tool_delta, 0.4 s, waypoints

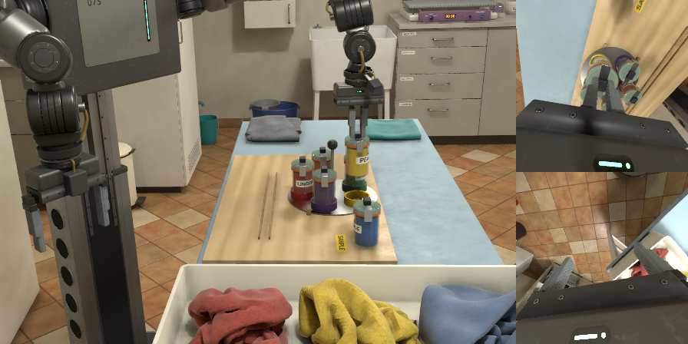R -326 454 934, 0 100 0, 68 0 74, 110. L 225 461 1442, 0 100 0, -100 0 -6, 15. Base. Camera 1522, -1 36 93, 100 4 0

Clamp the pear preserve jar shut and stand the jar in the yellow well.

R500499501 L482493550499500514493 B500500500
